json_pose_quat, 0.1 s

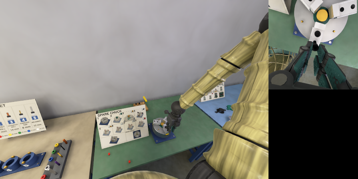R 395 -457 180, 0 0 -100, -15 -99 0, 15. Base. Camera 132 -36 833, 76 -33 -57, -40 -92 0
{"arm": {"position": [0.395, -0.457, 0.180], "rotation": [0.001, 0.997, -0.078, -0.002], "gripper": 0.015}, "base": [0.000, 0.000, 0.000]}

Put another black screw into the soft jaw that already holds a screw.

{"arm": {"position": [0.394, -0.457, 0.175], "gripper": 0.000}}
